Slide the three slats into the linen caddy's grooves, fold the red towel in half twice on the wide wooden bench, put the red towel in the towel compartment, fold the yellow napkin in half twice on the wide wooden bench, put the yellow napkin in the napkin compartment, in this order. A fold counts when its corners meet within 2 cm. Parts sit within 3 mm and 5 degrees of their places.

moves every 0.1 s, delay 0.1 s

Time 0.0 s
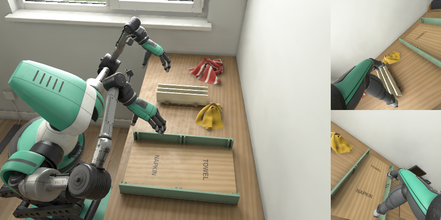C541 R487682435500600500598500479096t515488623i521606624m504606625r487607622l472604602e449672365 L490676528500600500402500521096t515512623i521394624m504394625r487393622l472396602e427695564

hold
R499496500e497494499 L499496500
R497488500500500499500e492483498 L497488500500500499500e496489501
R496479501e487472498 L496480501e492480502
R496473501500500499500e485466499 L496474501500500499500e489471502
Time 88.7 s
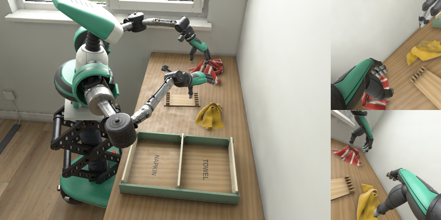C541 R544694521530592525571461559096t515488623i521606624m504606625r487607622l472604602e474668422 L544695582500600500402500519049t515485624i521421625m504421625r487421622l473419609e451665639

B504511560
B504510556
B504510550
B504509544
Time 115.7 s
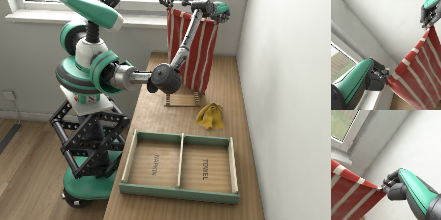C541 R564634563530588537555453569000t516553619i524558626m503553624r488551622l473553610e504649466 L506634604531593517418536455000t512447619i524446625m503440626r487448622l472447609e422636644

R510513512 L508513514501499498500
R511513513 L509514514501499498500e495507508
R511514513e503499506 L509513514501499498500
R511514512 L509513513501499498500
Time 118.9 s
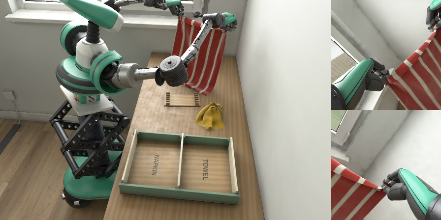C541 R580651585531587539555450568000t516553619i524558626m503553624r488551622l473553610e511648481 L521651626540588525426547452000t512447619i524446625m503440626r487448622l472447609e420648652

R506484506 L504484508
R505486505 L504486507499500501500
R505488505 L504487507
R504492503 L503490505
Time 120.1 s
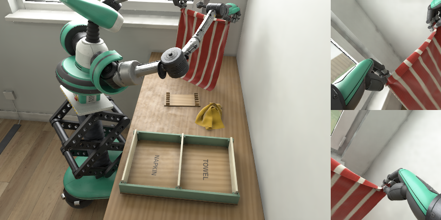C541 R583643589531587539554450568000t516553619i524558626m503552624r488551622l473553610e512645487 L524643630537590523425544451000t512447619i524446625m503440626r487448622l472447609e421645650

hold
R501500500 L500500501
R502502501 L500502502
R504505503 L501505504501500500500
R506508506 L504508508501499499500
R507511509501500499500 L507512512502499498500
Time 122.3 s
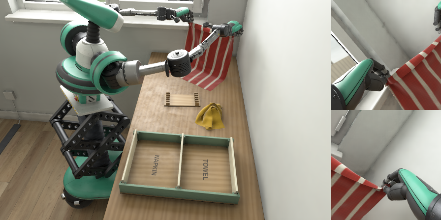C541 R596677610535583544552444565000t516553620i524558626m503552624r488551622l473553610e517657505 L538675651549578538438562452000t512447619i524446625m503440626r487448622l472447609e421664656

R503522504501500499500 L502523504502498497500
R502523504e501506504 L501523504502498497500
R502524503501500499500 L501523504502498498500
R502523503 L501523505502499498500
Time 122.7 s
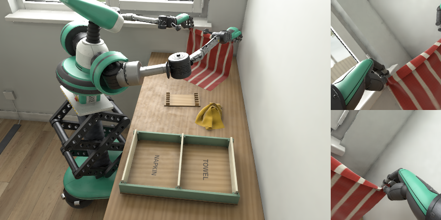C541 R597685611535582544551443564000t516553620i524558626m503552624r488551622l473553610e518660506 L539684653551576541441565452000t512447619i524446625m503440626r487448622l472447609e421669656

R502521503r500499500 L501521504502499498500
R502515503501501499500 L501516504502498498500
R501510501 L501511502e501503499
R500505500 L500507501
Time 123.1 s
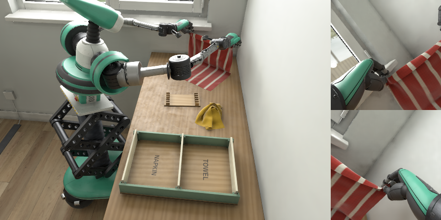C541 R598693613536581545551442563000t516553620i524558626m503552624r488550622l473553610e518663508 L540692655552573544444568453000t512447619i524446625m503440626r487448622l472447609e422673656

R500502500
hold
hold
hold
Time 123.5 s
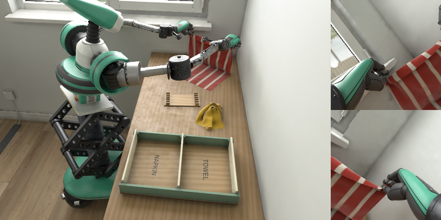C541 R598694613536581545551442563000t516553620i524558626m503552624r488550622l473553609e518663508 L540693655552573544444568453000t512447619i524446625m503440626r487448622l472447609e422673656

hold
hold
hold
hold
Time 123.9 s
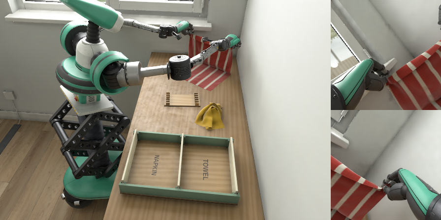C541 R598694613536581545551442563000t516553620i524558626m503552624r488550622l473553610e518663508 L540693655552573544444568453000t512447619i524446625m503440626r487448622l472447609e422673656

hold
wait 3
R498501497 L498501499
R497503495 L497503497
R494506493500500501500 L494506495499501501500
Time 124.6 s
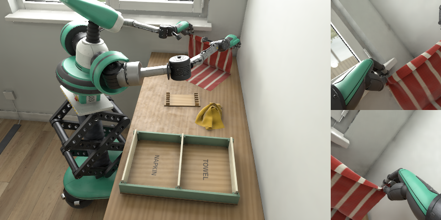C541 R597695612537581545551442563000t516553620i524558626m503552624r488550622l473553610e518663507 L540694654552573544444568453000t512447619i524446625m503440626r487448622l472447609e422673656

R490509491499500501500 L492509494498501502500
R488512488 L490510492498501502500
R487513485499500501500 L489511490498501502500
R486514485 L489512489498501503500
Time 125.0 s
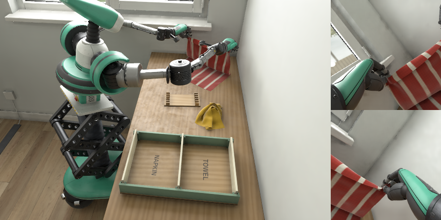C541 R593700607536582544552443564000t516553620i524558626m503552624r488550622l473553610e519666499 L536699651551576541441565452000t512447619i524446625m503440626r487448622l472447609e419675657

R486514486499500501500 L489513489498501503500
R487514486498500501500 L488514489498500503500e497501502
R487514486498500501500 L488515488497500503500
R487515486499500502500e497504483 L488515488497501503500
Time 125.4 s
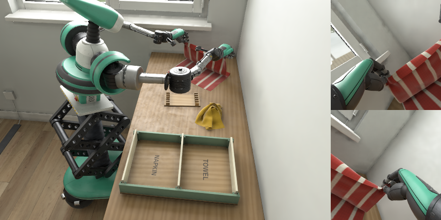C541 R586707601534584542553446565000t516553620i524558626m503552624r488550622l473553610e518670491 L530706645547580537438560450000t512447619i524446625m503440626r487448622l472447609e418676658

R487514486499500502500 L488515488498501503500
R488515486 L488515488498500503500
R488515486499500501500 L487516488498500503500
R488516487498500501500 L488517488498500503500
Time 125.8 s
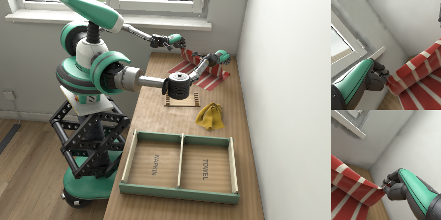C541 R582712596533585541554447566000t516553620i524558626m503553624r488550622l473553610e516673484 L526712640545582535435557449000t512447619i524446625m503440626r487448622l472447609e417679658

R488516488 L488517489e499504500
R489516488499500501500 L489517489498499502500
R489517487499500501500 L489515489498499503500
R489517488499500501500 L489516489
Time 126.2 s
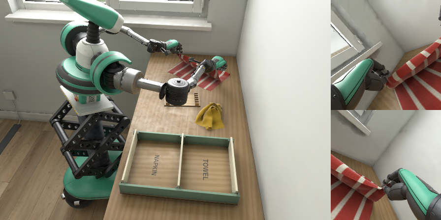C541 R577720590532586540554449567000t516553619i524558626m503553624r488550622l473553610e514676478 L521719635542585533434553447000t512447619i524446625m503440626r487448622l472447609e417681658

R489517489499500501500 L489516489499499502500
R489518488499500501500 L489517489498499502500
R489517488499500501500 L490516488498499502500
R490515489499500501500 L491516489499499502500e503505497
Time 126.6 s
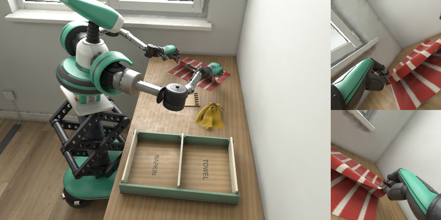C541 R572728585530587538555451568000t516553619i524558626m503553624r488550622l473553610e512679474 L516728629539587531433550444000t512447619i524446625m503440626r487448622l472447609e417686657

R492513491499500501500 L493513491
R495509493 L494509494499500501500
R496505496499500500500 L496506496
L498502499
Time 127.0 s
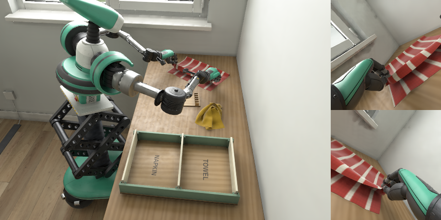C541 R570732583530588538555452568000t516553619i524558626m503553624r488550622l473553610e511681471 L514731627537587531433548444000t512447619i524446625m503440626r487448622l472447609e418687656

L499500500
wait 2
R500500499 L500499500499499501500
L500499500498500503500
R500500499 L500500500497500505500
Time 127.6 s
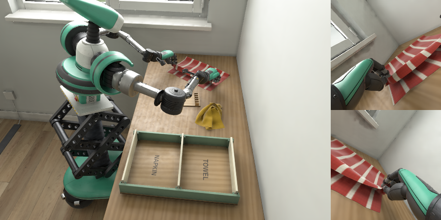C541 R569732582530588537555452568000t516553619i524558626m503553624r488550622l473553610e511681471 L514732627535589529432546443000t512447619i524446625m503440626r487448622l472447609e418687656

R500500499 L500500500495500506500
R499501499 L500500499493500508500
L499500499492500510500
R500500499 L499500499491500510500e502493500
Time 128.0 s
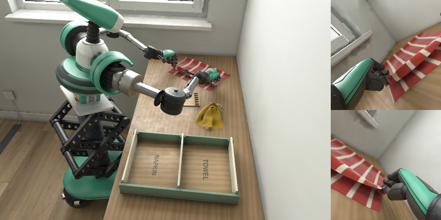C541 R569732582530588537555452568000t516553619i524558626m503553624r488550622l473553610e510681471 L514732626525595521428532439000t512446619i524446625m503440626r487448622l472447609e418686656

R500500499 L500500500491500510500
L500499500492500510500
R499500499 L500500500492500510500
R499501498 L500500500492500510500
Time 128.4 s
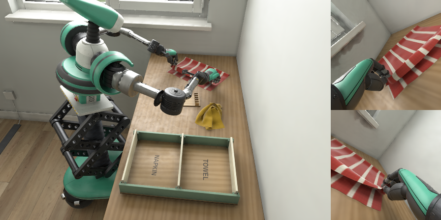C541 R569732582530588537555452568000t516553619i524558626m503553624r488550622l473553610e510681471 L513732626512599510425515436000t512446619i524446625m503440626r487448622l472447609e419684656

R499503497 L500501500492500510500
R498505496 L499504500492500509500
R497507496 L499506500493500509500
R498506497 L499507500493500509500
